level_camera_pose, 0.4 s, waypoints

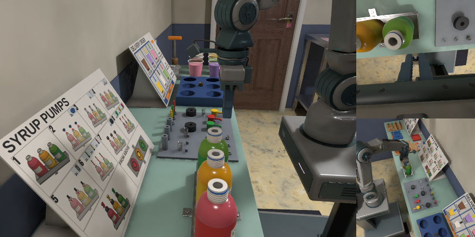R 118 263 559, 0 100 0, 10 0 99, 11. Camera 1265, 0 45 89, 100 0 0
R529566390500600500510500599011

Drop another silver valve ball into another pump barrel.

R520556360500600500510500599008
